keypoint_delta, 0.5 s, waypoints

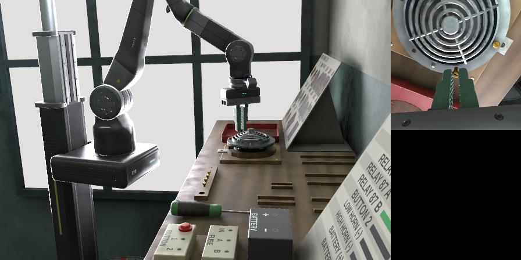R 128 303 1299, 0 100 0, -93 0 -36, 8. Base. Camera 378, -1 23 97, 100 4 0

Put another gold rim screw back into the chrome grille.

R500504500493500497507500503 B500500500
